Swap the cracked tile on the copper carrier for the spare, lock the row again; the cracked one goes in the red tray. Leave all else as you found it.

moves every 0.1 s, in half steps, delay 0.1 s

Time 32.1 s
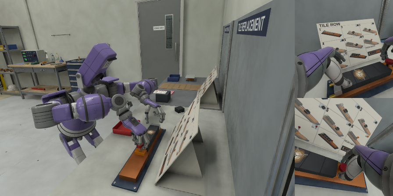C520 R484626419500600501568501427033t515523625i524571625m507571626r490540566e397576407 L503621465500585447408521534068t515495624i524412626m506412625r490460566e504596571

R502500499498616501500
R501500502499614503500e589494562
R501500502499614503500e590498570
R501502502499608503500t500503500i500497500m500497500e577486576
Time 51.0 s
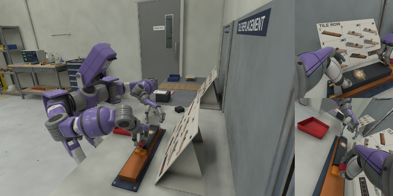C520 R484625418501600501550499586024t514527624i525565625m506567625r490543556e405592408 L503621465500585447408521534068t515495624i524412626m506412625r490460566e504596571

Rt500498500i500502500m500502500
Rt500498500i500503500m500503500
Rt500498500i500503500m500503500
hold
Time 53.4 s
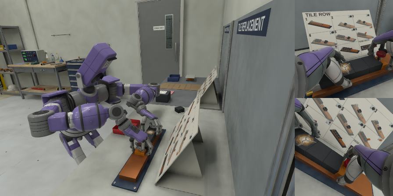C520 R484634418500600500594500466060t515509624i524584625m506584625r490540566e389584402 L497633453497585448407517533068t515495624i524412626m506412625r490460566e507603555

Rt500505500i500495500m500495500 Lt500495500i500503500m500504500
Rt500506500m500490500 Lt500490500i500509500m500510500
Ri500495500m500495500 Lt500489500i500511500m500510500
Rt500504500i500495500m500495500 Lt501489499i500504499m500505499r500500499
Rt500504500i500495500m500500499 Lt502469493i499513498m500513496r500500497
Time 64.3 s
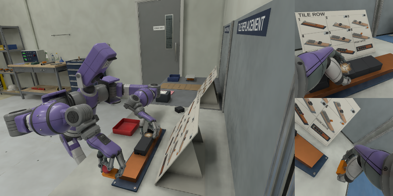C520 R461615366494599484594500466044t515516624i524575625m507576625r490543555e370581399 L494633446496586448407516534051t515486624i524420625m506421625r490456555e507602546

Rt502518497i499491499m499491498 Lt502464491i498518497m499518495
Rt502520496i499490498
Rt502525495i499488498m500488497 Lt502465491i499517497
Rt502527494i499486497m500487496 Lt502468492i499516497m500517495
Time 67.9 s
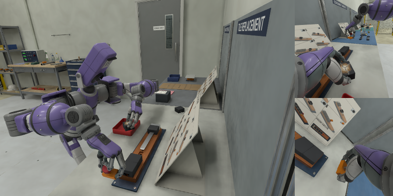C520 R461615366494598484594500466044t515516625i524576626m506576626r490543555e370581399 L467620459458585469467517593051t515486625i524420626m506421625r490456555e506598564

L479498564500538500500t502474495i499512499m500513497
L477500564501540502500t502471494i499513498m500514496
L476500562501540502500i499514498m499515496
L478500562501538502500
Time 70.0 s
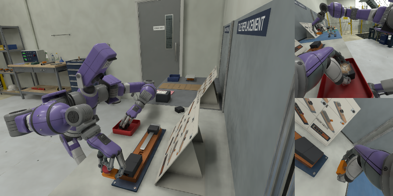C520 R461615366494598484594500466044t515516625i524576626m506576626r490543555e370581399 L457636488447585497524517596051t515486624i523420625m506421625r490456555e498604585

L498512501t500493500i500503500m500503500
Lt500501500i500499500m500499500
Lt500501500i500499500m500499500
Lt500501500i500499500m500499500
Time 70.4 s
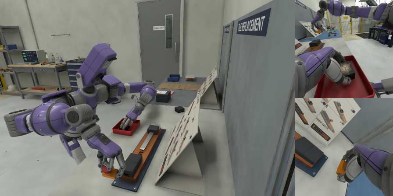C520 R461615366494598484594500466044t515516625i524576626m506576626r490543555e370581399 L457639488448585497523517596053t515488625i524419626m506420626r490456555e498605585

Lt500502500i500498500m500498500
Lt500506500i500495500m500495500r500501502
Li500494500m500494500r500501505
Lt500503500i500498500m500497500r500501505
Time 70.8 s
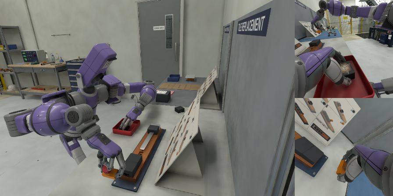C520 R461615366494598484594500466044t515516625i524576626m506576626r490543555e370581399 L456639488448585497524517596063t515492625i524414626m506416626r490457557e498605586

Lt500500499r500501505
Lt500499500r500501505
Lr500501504
Lr500501503
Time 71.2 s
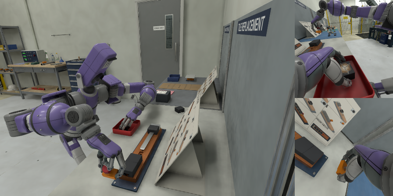C520 R461615366494598484594500466044t515516625i524576626m506576626r490543555e370581399 L456639488448585497524518596065t515493624i524413626m506414626r490458563e498605586

hold
hold
L500478500
L503454501500498500500t500503500i500497500m500496500
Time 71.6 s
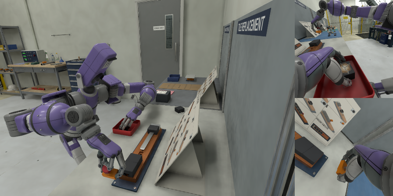C520 R461615366494598484594500466044t515516625i524576626m506576626r490543555e370581399 L456639488448585497523517596065t515493625i524413626m506414626r490459566e498605586

L519452513500488500500i500496500
L533462525500478500500t500503500
L545478536500470500500
L551490540500464500500
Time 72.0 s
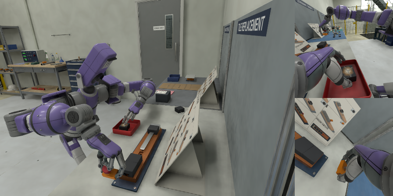C520 R461615366494598484594500466044t515516625i524576626m506576626r490543555e370581399 L461630492448585491513517598071t515496625i524410626m506410626r490459566e495601591

L553498542500462500500
L553500540500464500500
Rt500523495 L553502540500464500500
L553502540500464500500
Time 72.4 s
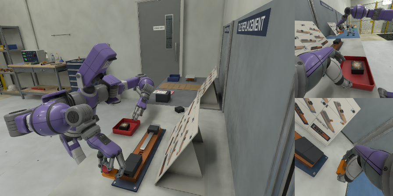C520 R461615366494598484594500466044t514516625i524576626m506576626r490543555e370581399 L474629501453585476482518597072t515496625i524410626m506410626r490459566e480594608

L553500542500462500500e440480542
L553500540500462500500e443484537
L553500540500462500500e445482532
L553502540502462499500e450482527
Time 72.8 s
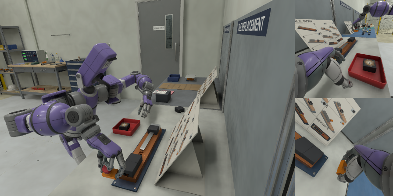C520 R461615366494598484594500466044t514516624i524575626m506576626r490543555e370581399 L485629508461585465459518589072t515496625i524410626m506410626r490459566e470591615

L551500540502464499500
L551500540500464500500
L553500540500462500500
Rt502523496 L553500540500462500500
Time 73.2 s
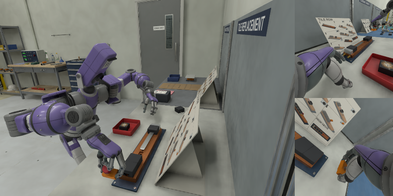C520 R461615366494598484594500466044t514516624i524575626m506576626r490543555e370581399 L498629517473585455433517573072t515496625i524410626m506410626r490459566e458585621

L550500538502464499500
L550500538502464499500
L553500540499462498500
L553500540499462498500e482458495
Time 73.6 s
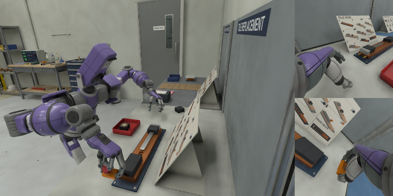C520 R461615366494598484594500466044t514516625i524575626m506576626r490543555e370581399 L508629524484585450418517555072t515496625i524410626m506410626r490459566e453580621

L550500538500462500500e489460491
L550500537500462500500e494474494
Rt503523495 L550500538500462500500
L552500538500462500500
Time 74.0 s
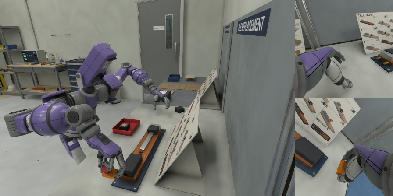C520 R461615366494598484594500466044t514516625i524575626m506576626r490543555e370581399 L519629532499585448406517530072t515496625i524410626m506410626r490459566e451572620

L552498538500462500500
L552498538500462500500
L552500536502462499500
L552502536502462499500
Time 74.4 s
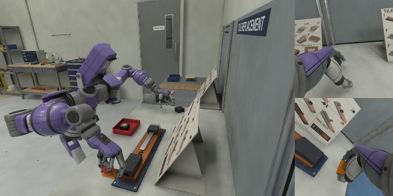C520 R461615366494598484594500466044t515516625i524575626m506576626r490543555e370581399 L532629541515585450401517500072t515496625i524410626m506410626r490459566e452579621

L552500538500462500500
L552500536500462500500
L549500535500464500500
L546500531501466497500
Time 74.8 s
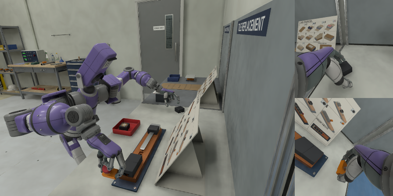C520 R461615366494598484594500466044t515516625i524575626m506576626r490543555e370581399 L543629548526585455404517476072t515496625i524410626m506410626r490459566e456583621

L538500526502472499500
L527500519500480500500
L514500510500490500500
hold
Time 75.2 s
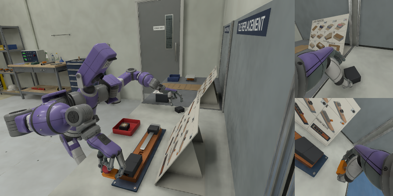C520 R461615366494598484594500466044t515516625i524575626m506576626r490543555e370581399 L550629553534585460410517460072t515496625i524410626m506410626r490459566e461585619

hold
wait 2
L503516489
L508530479t500499500i500502500m500503500
L512538477t500495500
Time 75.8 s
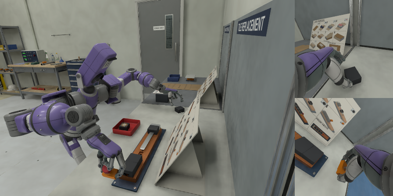C520 R461615366494598484594500466044t515516625i524575626m506576626r490543555e370581399 L550630553534585461410517459072t515496625i524410626m506410626r490459566e462585619

L513538481500498500500t501476498i499512500m500512498r500500498
L513534483t500499500i500501500m500501500r500500501
L512530486i500498500m500497500r500500501
L508518491t499510500
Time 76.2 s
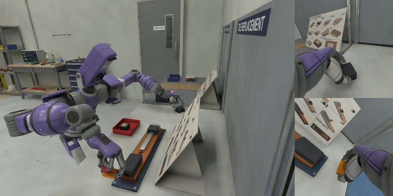C520 R461615366494598484594500466044t515516625i524575626m506576626r490543555e370581399 L553639548535585461411517458058t515488625i523415626m506415625r490460566e470589615

hold
Lt500501500
Lt500498500i500502500m500503500
L500502500t500492500i500507500m500508500
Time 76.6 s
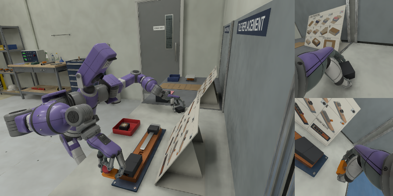C520 R461615366494598484594500466044t515516625i524575626m506576626r490543555e370581399 L554640547535585461411517458067t515494625i523413626m506413625r490459566e470589615

Lt500499500i500499500m500501500
L500500500t501485499i500506500m500507499r500500499
Lt502466492i499517497m500516496r500500497
Lt505449481i498528494m499526492
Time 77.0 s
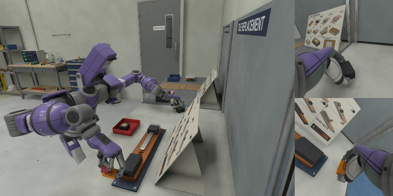C520 R461615366494598484594500466044t515516625i524575626m506576626r490543555e370581399 L554640547535585461411517459053t515486625i523417626m506419625r490459566e470589615

Lt506447477i498529493m499527491r500500497
Lt506446476i498532492m499530490r500500497
Lt505451480i498529494m500528492r500500497
Lt504458485i498525495m500523494r500500497
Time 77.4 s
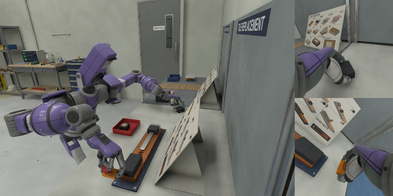C520 R461615366494598484594500466044t515516625i524575626m506576626r490543555e370581399 L554640547535585461411517458050t515484625i524419625m506420625r490459561e470589615

Lt503465490i498520497m500519496r500499497
L500498500t502473494i499515498m499515497
L500478500t501481497i499511499m499511498r500499497
L500452500t500490499i499506500m500507499e493504504
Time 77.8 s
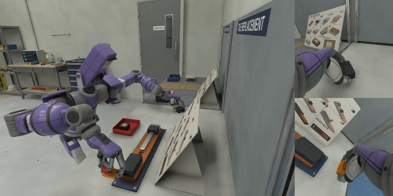C520 R461615366494598484594500466044t515516625i524575626m506576626r490543555e370581399 L554639547534585461411517458051t515486625i524419625m506420625r490458557e470589615

L497430497t500492499i500505500m500505499r500499498e490502507
L493422490500502500500t501491499i500504500
L483434466500506500500t502483497i500507499m500507498r500500501
L470452438500512500500t503470493i499514498m500514496r500500502
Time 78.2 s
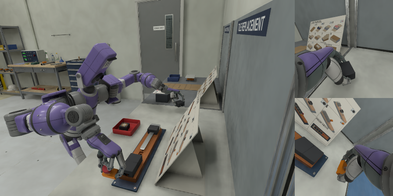C520 R461615366494598484594500466044t515516625i524575626m506576626r490543555e370581399 L553625546534585461410517459052t515487625i524419626m506421625r490457556e469589616

L459478419500514500500t504456486i498522496m499521494
L452492408500516500500t505453484i498524495m499523493
L451500407500516500500t504456485i498522495m499522493r500500499
Rt502524495i499487497 L451500407500516500500t504461489i498520497m499519495
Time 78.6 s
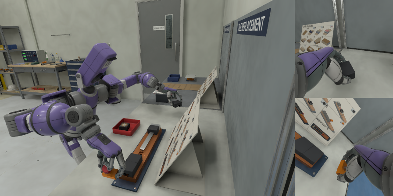C520 R461615366494598484594500466044t515516625i524575626m506576626r490543555e370581399 L543621526529585457406517470050t515485624i524420625m506421625r490457557e478592610

L448498405500516500500t503468492i498516498m500516496r500499498
L451498407500516500500t502477496i499511499m500511498
L451500407500516500500t502483497i500508499m500508498
Rt502526494m500488496 L450500405500518500500t501487499i500506500m500507499
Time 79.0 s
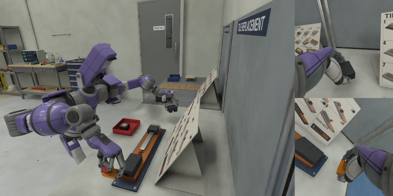C520 R461615366494598484594500466044t515516625i524575625m506576626r490543555e370581399 L533621508525585454404517480051t515486625i523420626m506421625r490457555e487596601

Ri499486497 L450500405500518500500t501490499i500505500m500505499e553522422
Rm500488497 L448500405498516501500t501484498i499507500m500507499r500500501
Rt502527494 L448498405498516501500t502473495i499512498m500512497r500501501
L451500407500516500500t503461489i498519497m499518495
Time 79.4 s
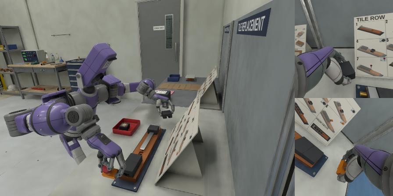C520 R461615366494598484594500466044t515516625i524575625m506576626r490543555e370581399 L521621485518585451402517493051t515487625i524420626m507421625r490457556e501603579

L450500405500516500500t504459487i498520496m499520494e531514402
Rt502525494 L451498407500516500500t504460488e524508404
L448498405500516500500t503463490i499518497m500518495e518508400
L451500407500516500500t503468492i499516497m500516495r500499499e510508402
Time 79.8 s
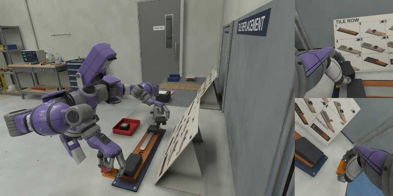C520 R461615366494598484594500466044t515516624i524575625m506576626r490543555e370581399 L510621465512585450402517505050t515486625i523420626m506421625r490457556e506606557

L451500407498516501500t502476495i499512498m500513497e503506406
L449498407498518501500t502482497i500509499m500509498e496504409
L448498405500518500500t501486498i500506500m500507499e492502410
Rt502524495i499487497 L451500407499516498500t501488499i500505500m500506499e486500412
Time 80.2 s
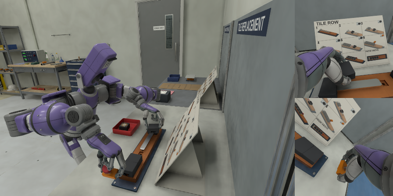C520 R461614366494598484594500466044t515516624i524575625m506576626r490543555e370581399 L500621447506585448403517516051t515487625i524420625m507421625r490456555e506607542

L451500407497516499500t501484498i499507499m499507498e481498416
L452498408498516501500t502476495i499511498m499511497r500501501e476498419
L452498410498516501500t503464491i499516497m499517495e473498423
L457500417498514501500t504459488i499519497m500519495e472496431
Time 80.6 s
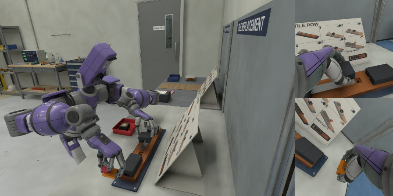C520 R461615366494598484594500466044t515516624i524575625m506575626r490543555e370581399 L489621427500585448405517527051t515487624i524420625m506421625r490457556e502606523

Rt503525495 L468508439500510500500m500519494
L479514462500506500500t503462490m500518495
L493512485t503467492i498516498m499516496r500499499
L499504496498502501500t502473495i498513499m499513497
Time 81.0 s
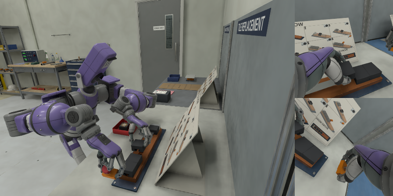C520 R461615366494598484594500466044t515516624i524575625m506575626r490543555e370581400 L483623415497586448407517533050t515486625i524420625m506421625r490457556e497607512

Lt501480497i499509499m500510498
Lt501484498i500507499m500508498
Lt501487499i500506500m500506499
Lt501483498m500507499
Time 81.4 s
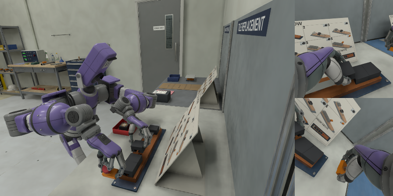C520 R461615366494598484594500466044t515516624i524575625m506575626r490543555e370581400 L483624415497585448407517534052t515487625i524420626m506421625r490456555e497607512

Lt502475495i499510498m500511497r500501501
Lt503464491i499517497m500517495
L500500500t503462489i498518496m499519494
L501510502503500503500i498518497m499518495
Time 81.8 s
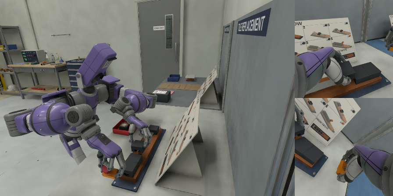C520 R461615366494598484594500466044t515516624i524575625m506575626r490543555e370581399 L483624415497585448407517534050t515486625i524420625m506421625r490457556e497607512

L503520501504500507500t503466491i499517497m499517495
L503526501504500507500t502469493i499515498m500516496
L501526502t502474495i499513499m500513497r500499499
L501526502501502502500t501479496i499510499m500511497
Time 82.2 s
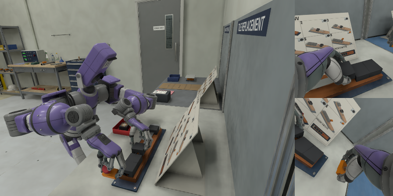C520 R461615366494598484594500466044t515516624i524575625m506575626r490543555e370581399 L483629415493586450407512534051t515486625i523420626m506421625r490457556e497610513

L500524500t501483497i500508499m500509498
L500518500t501486498i500507499m500507498
L500512500t501482497i500508499m500509498
L501504502t502474495i499512499m500512497r500501501
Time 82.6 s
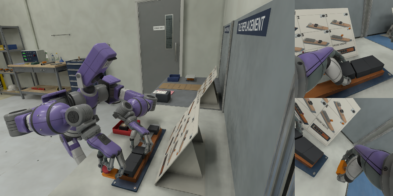C520 R461615366494598484594500466044t515516624i524575625m506575626r490543555e370581399 L483633415492586450407512535051t515487624i524420625m506421625r490456555e497612514

L501502504t503463490i498517497m499518495
L502502508t503461489i498519497m499519495
L503500510e507492508
L504500511t502464491i499518497m500518495
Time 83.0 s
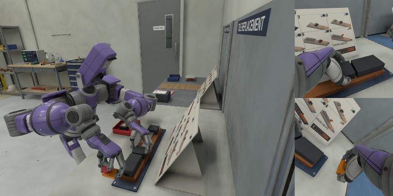C520 R461615366494598484594500466044t515516624i524575625m506575626r490543555e370581399 L484633417492586450407512535050t516486624i523420625m506421625r490457556e498612515

L503500510t502468493i499516498m500516496r500499499
L502500508t501474495i499513499m500513497
L502500506t501479497i499510499m500511498
L501500504t500483498i499508499m500509498
